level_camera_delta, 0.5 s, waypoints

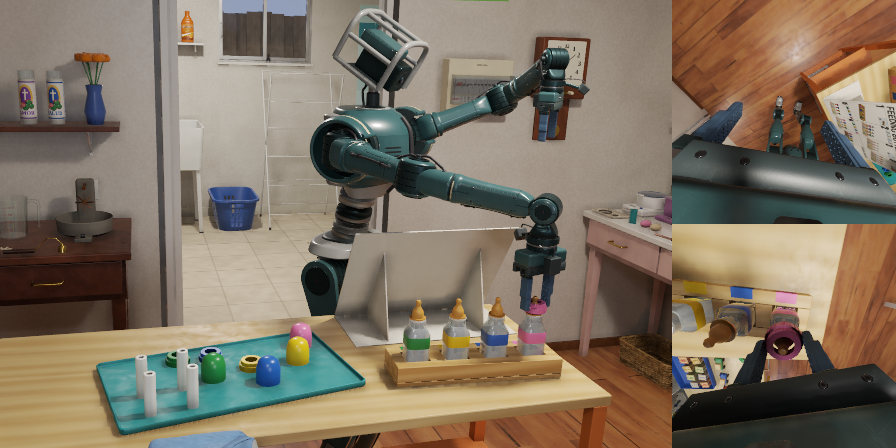R 452 531 1444, 0 100 0, 86 0 51, 50. L 604 231 1994, 0 100 0, -48 0 -88, 110. Base. Camera 689, 1 25 97, 100 -3 0

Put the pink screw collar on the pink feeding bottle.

R500503500500500500492 L500500500 B500500500
